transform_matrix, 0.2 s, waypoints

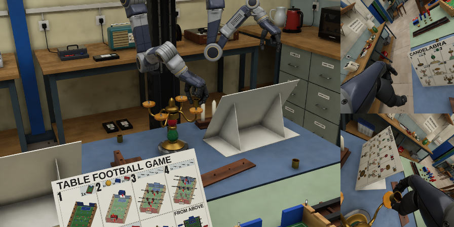R 495 -95 247, 0 0 -100, 50 86 0, 20, tips 15 29 124, 24 64 125, 7 65 125, -10 43 56, -22 42 51. L 303 401 367, 1 0 -100, -88 -47 0, 43, tips 15 -7 124, 15 -87 126, 6 -44 74, -10 -40 66, -21 -39 60. Base. Camera 1809 -740 811, -85 34 -39, 38 92 -3
right matrix: -0.865 0.503 0.000 0.495 0.503 0.865 0.002 -0.095 0.001 0.002 -1.000 0.247; gripper: 0.020; thumb: 0.015 0.029 0.124; index: 0.024 0.064 0.125; middle: 0.007 0.065 0.125; ring: -0.010 0.043 0.056; little: -0.022 0.042 0.051
left matrix: 0.471 -0.882 0.005 0.303 -0.882 -0.471 -0.001 0.401 0.003 -0.004 -1.000 0.367; gripper: 0.043; thumb: 0.015 -0.007 0.124; index: 0.015 -0.087 0.126; middle: 0.006 -0.044 0.074; ring: -0.010 -0.040 0.066; little: -0.021 -0.039 0.060
base: 0.000 0.000 0.000

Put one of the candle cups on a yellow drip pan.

right matrix: -0.865 0.503 0.000 0.495 0.503 0.865 0.002 -0.095 0.001 0.002 -1.000 0.242; gripper: 0.006; thumb: 0.017 0.044 0.120; index: 0.023 0.056 0.123; middle: 0.006 0.058 0.122; little: -0.021 0.042 0.051
left matrix: 0.471 -0.882 0.005 0.303 -0.882 -0.471 0.000 0.401 0.003 -0.004 -1.000 0.367
